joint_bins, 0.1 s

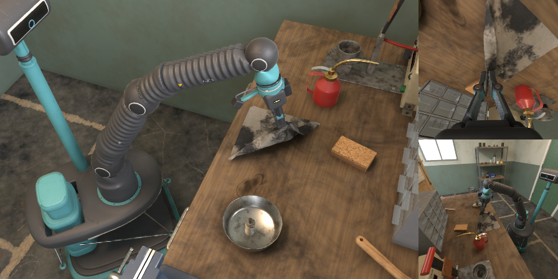R joints 35 23 42 0 99 -27, 548 -340 948, 22 -15 -96, 16 98 -12, 2. Torso joints 148. Camera 135 -962 1804, 19 59 -78, 93 -37 -5

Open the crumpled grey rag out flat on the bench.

132 128 130 128 120 104 0 128
